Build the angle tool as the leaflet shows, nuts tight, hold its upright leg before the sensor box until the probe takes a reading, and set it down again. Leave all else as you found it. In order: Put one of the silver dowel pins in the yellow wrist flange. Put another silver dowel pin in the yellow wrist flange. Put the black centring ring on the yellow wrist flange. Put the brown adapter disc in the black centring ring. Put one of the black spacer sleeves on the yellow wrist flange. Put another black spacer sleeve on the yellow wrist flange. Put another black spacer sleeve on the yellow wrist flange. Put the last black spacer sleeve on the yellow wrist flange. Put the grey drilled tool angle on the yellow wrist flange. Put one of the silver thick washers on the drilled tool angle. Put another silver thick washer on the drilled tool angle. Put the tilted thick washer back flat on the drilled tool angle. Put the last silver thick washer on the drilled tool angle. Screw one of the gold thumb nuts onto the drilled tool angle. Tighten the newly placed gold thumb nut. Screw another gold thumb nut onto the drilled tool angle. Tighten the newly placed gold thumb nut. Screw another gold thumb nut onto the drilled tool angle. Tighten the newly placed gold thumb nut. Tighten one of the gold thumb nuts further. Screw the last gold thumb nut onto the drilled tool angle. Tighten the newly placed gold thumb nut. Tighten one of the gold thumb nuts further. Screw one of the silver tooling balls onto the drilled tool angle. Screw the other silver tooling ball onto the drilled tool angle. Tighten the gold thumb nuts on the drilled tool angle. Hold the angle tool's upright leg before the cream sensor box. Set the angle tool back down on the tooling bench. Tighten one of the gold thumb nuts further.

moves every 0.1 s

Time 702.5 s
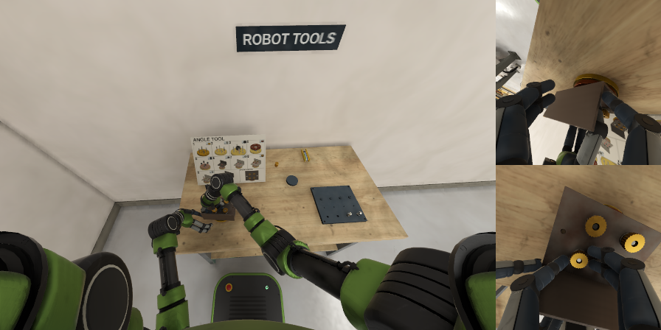C551 R455704337500600500590500543027t500478645i512521647m488522647e526648278 L446701321561577518441529575069t500544645i512458646m488458646e454655217 E500552

Rt500504500i500495500m500495500
Rt500506500i500495500m500495500
Rt500501500i500494500m500495500
Ri500499500m500498500
Rt500508497i500494498m500495498
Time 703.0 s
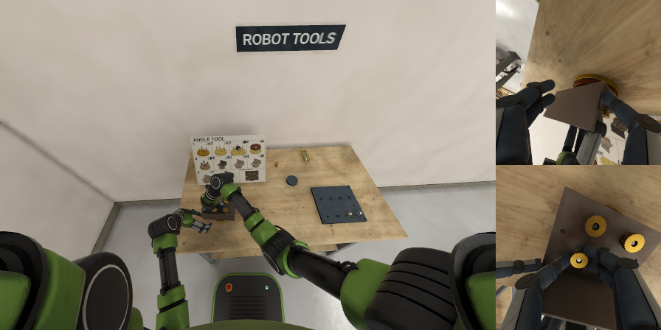C551 R455704337500600500590500543019t500481646i512517648m488516647e526648278 L446700321561577518441529575069t500544645i512458646m488458646e454655217 E500552

Rt500516493i500489495m500490495
R501499499500501500500t500521490i500485493m500486493
R501498499500507500500t500520491m500486494
R501498500500516500500i500485494
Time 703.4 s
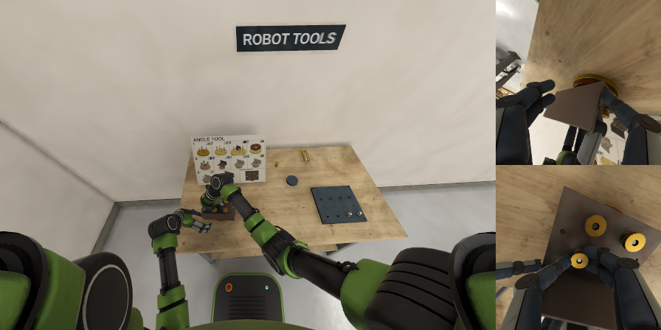C551 R455704337500600500591500542015t500483645i512516646m488515646e526648278 L446701321561577518441529575069t500544645i512458646m488458646e454655217 E500552

R501498500500529500500
R501498500500540500500
R501498501500548500500
R501498501501550500500
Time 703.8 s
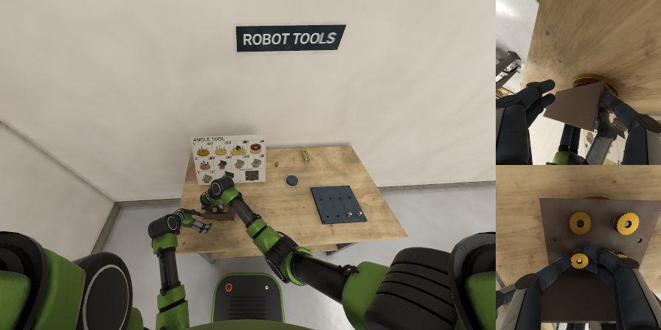C551 R455704337501600499600499507015t500483645i512515646m488515646e529650273 L446700321561577518441529575069t500544645i512458646m488458647e454655217 E500552

R501498501501544501500
R501498500501534501500
R501498500501521501500
hold
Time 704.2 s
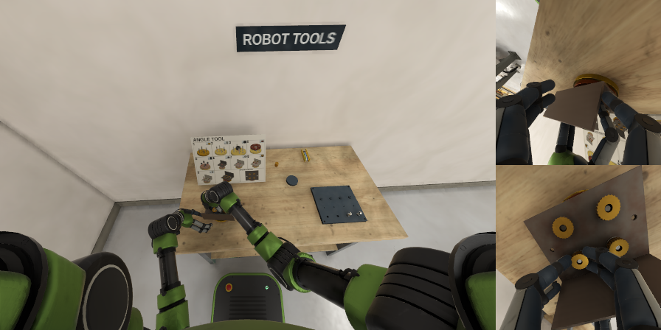C551 R455704338500600500594500465015t500483645i512514646m488516646e531652269 L446700321561577518441529575069t500544645i512458646m488458646e454655217 E500552

hold
R501498499500502500500
hold
hold
hold
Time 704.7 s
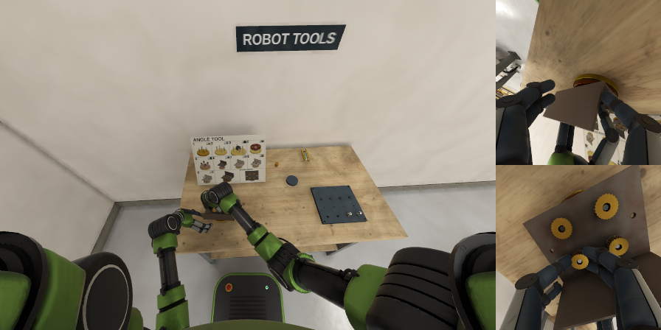C551 R455704338500600500593500463015t500483645i512514646m488517646e531652268 L446701321561577518441529575069t500544645i512458646m488458646e454655217 E500552

hold
Ri500487495m500484494
hold
R501497499
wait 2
Rt500514495i500490497m500487496
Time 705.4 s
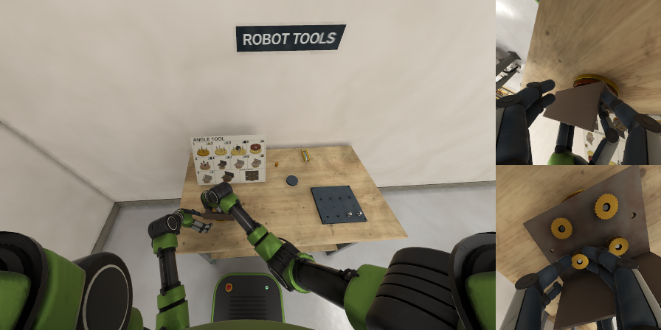C551 R455704338500600499593500463015t500483645i512515646m488517647e531652268 L446701321561577518441529575069t500544645i512458646m488458646e454655217 E500552

Rt500505499i500497499m500496499
R502498499t500499500i500501500m500501500
Rt500498500i500502500m500502500
Rt500497499i500503499m500503499
Rt500497499i500503499
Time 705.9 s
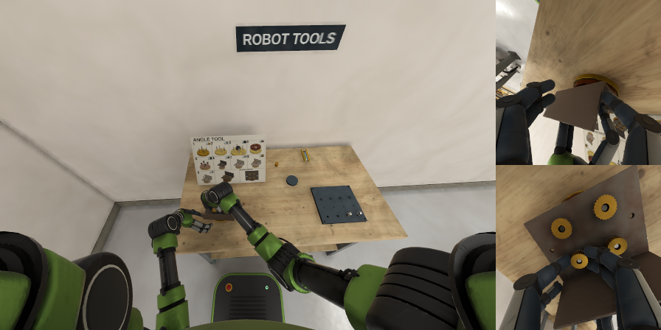C551 R455704338500600500593500463021t500480645i512517647m488519647e531652268 L446701321561577518441529575070t500544645i512458646m488458646e454655217 E500552

hold
Rt500499500i500503500
R500500499500499500500i500503501
R500500499500493500500t500499501m500501501
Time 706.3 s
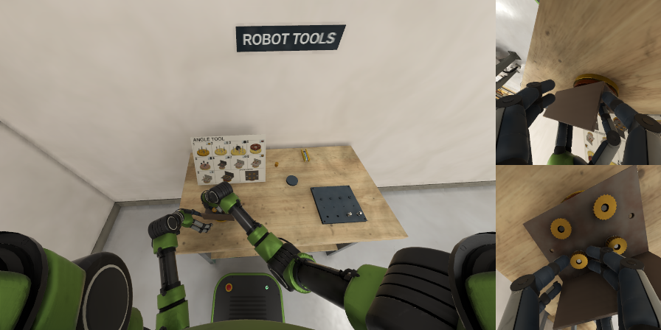C551 R455704338500600500593500463025t500478645i512520646m488521646e531652268 L446701321561577518441529575070t500544645i512458646m488458646e454655217 E500552

R500500499500484500500
R501499498500471500500
R501499498500460500500
R501499498500453500500
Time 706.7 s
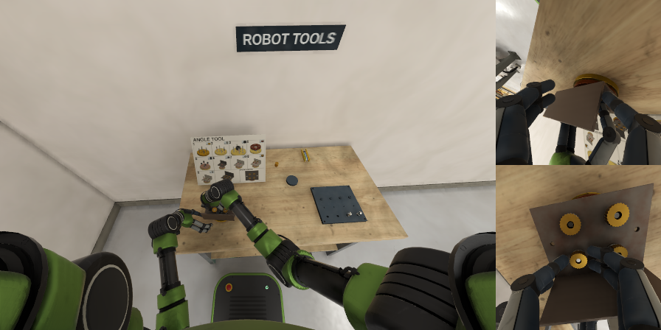C551 R455704337501600500600499493027t500477645i512521647m488522647e530651271 L446701321561577518441529575070t500544645i512458646m488458646e454655217 E500552

R500499498500451501500
R500499498500457501500
R500498498500466501500
R500499499500479501500
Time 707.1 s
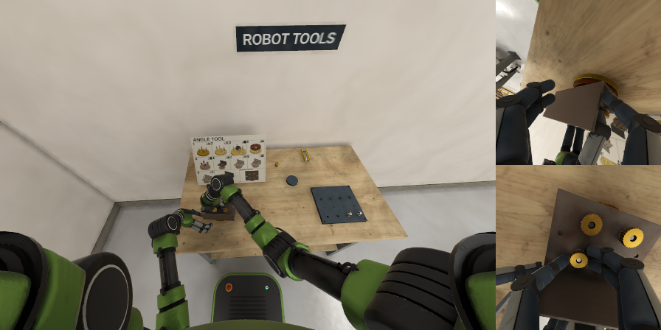C551 R455704337500600500593500537027t500477645i512521647m488522647e527648276 L446701321561577518441529575070t500544645i512458646m488458647e454655217 E500552

hold
hold
R501499499
hold
hold
R501499499
hold
R501500499
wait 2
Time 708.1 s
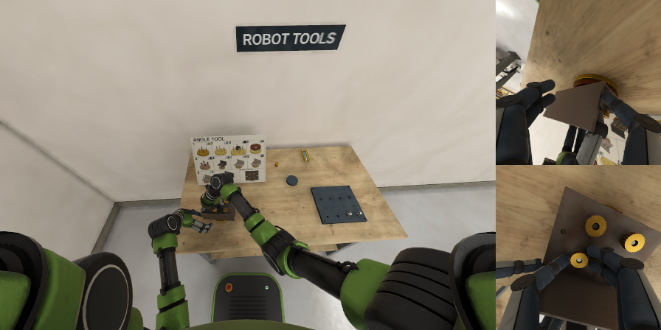C551 R455704337500600500590500543027t500477645i512521647m488522647e526648278 L446701321561577518441529575070t500544645i512458646m488458647e454655217 E500552

Rt500505500i500494500m500494500
hold
Rt500505500i500494500m500494500
Rt500501500i500499500m500494500
R500499499500503500500t500504499i500496499m500496499
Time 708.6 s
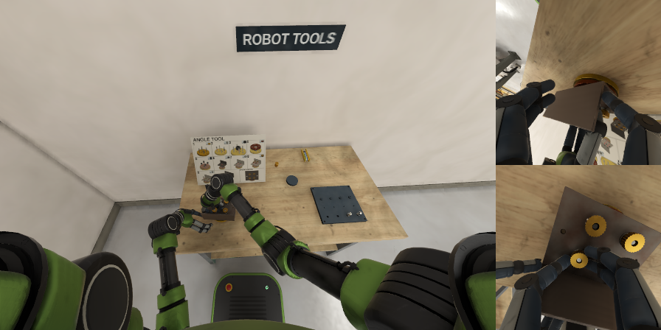C551 R455704337500600500590500543019t500481646i512517647m488517648e526648278 L446701321561577518441529575070t500544645i512458646m488458646e454655217 E500552

R500499499500510500500t500511495i500490496m500491496
R500499500500522500500t500515494i500488495m500489495
R500499500500535500500
R501499501500544500500t500514495i500488496m500488496
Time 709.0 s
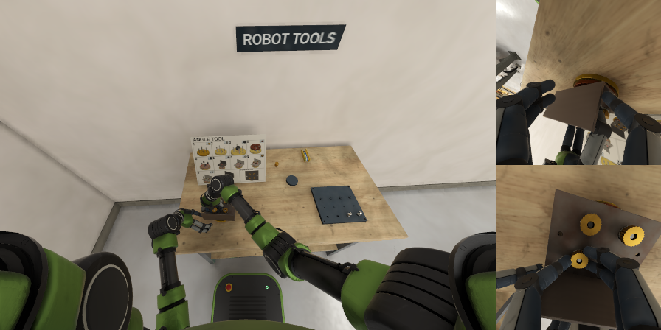C551 R455704337500600500597500525016t500483645i512516646m488515647e528649275 L446701321561577518441529575070t500544645i512458646m488458646e454655217 E500552

R501498501500550500500t500516494i500487495m500487495
R501498501501547500500t500518493i500486495m500486495
R501498501501539501500t500519492i500486495m500485494
R501498499501527501500i500488495m500483493
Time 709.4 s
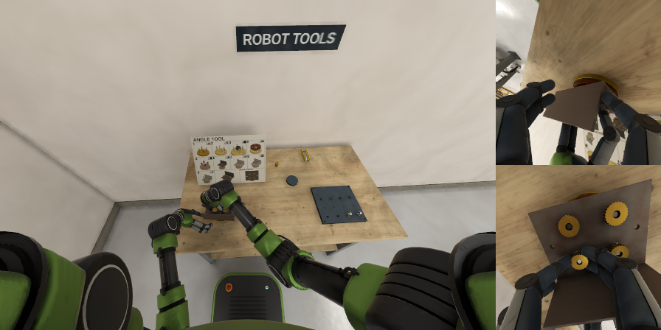C551 R455704338501600500597499476015t500483645i512513646m488517647e530652270 L446701321561577518441529575070t500544645i512458646m488458646e454655217 E500552

R501498499501516501500
hold
hold
Ri500490496m500481492
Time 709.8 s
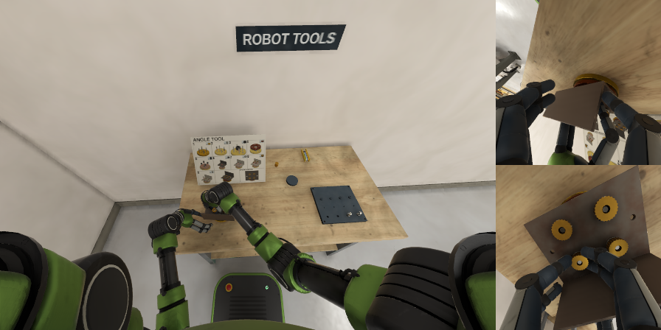C551 R455704338500600500593500463015t500483645i512512646m488518647e531652268 L446701321561577518441529575070t500544645i512458646m488458647e454655217 E500552

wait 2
R500499498t500509496i500495498m500490496
Rt500501500i500500499m500500501
Rt500498500i500501500m500501500
Rt500497500i500502500m500502500
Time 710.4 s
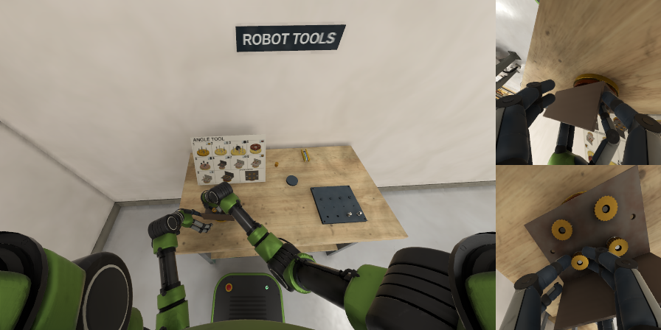C551 R455704338500600500593500462019t500481645i512514646m488520648e531652268 L446700321561577518441529575070t500544645i512458646m488458646e454655217 E500552

Rt500496500i500503500m500503499
R501500498i500503500
R501500498t500499500i500503500
hold
R501499499500496500500t500501500
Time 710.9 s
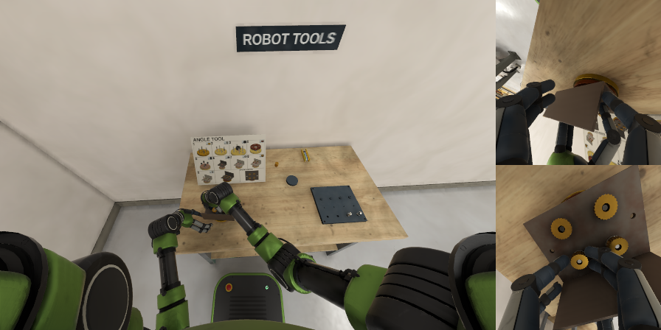C551 R455704338500600500593500462025t500478645i512518646m488522647e531652268 L446701321561577518441529575070t500544645i512458646m488458646e454655217 E500552

R501499499500489500500i500503500m500501500
R501499499500478500500t500499500i500503500m500500499
R501500498500466500500i500503500
R501500498500456500500m500499500
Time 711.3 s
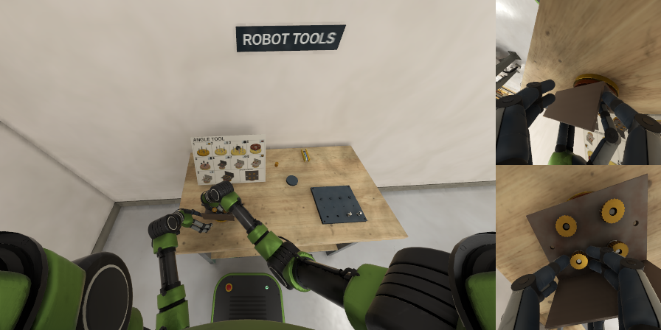C551 R455704338500600500598500480026t500478645i512521646m488522646e530652270 L446701321561577518441529575070t500544645i512458646m488458646e454655217 E500552

R500500498499451500500
R499498498499453500500
R500498498499461501500
R500498499500472501500
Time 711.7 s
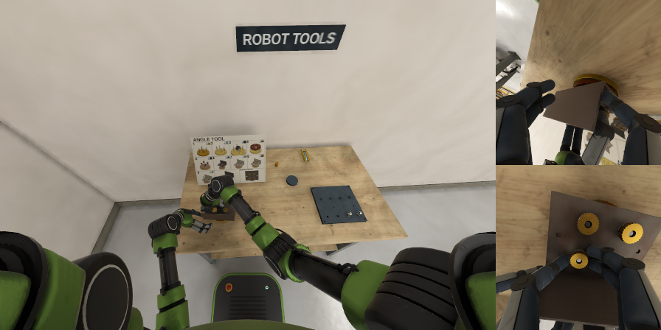C551 R455704337501600500595499530027t500478645i512521646m488522647e527649276 L446701321561577518441529575070t500544645i512458646m488458646e454655217 E500552

hold
hold
R501499499500498500500
hold
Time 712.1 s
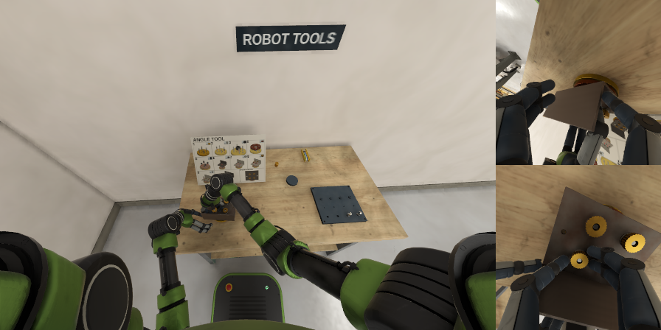C551 R455704337500600500590500543027t500478645i512521646m488522647e526648278 L446700321561577518441529575070t500544645i512458646m488458647e454655217 E500552

hold
Rt500503500i500496500m500495500
Rt500504500
Ri500496501m500495500
